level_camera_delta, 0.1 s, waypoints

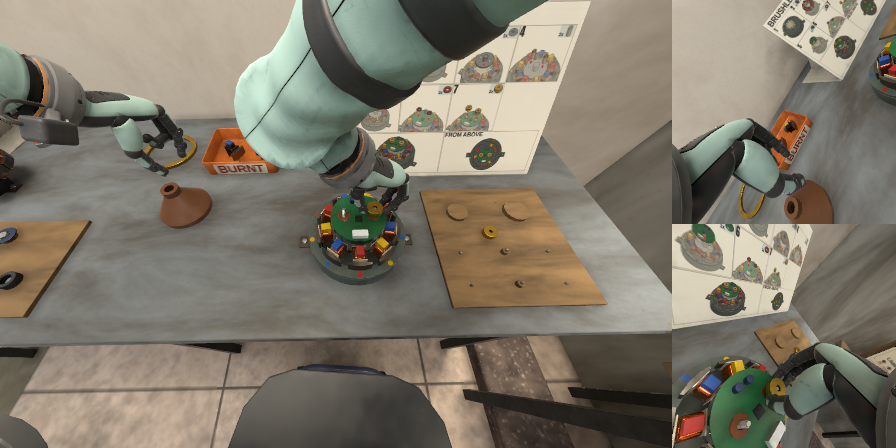R 57 281 212, 0 100 0, 97 0 24, 18, tips 13 23 104, 21 54 105, 6 54 106. L -251 228 265, 0 100 0, -32 0 -95, 16, tips 13 -19 104, 13 -59 105, 6 -36 62. Base. Head 3 41. Camera 1230, -1 84 54, 100 1 0

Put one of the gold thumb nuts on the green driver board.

R500500500500500500485t500503500i500498500m500499500 L499500500500500500501t500500500i500500500m500499500 B500500500 E501504
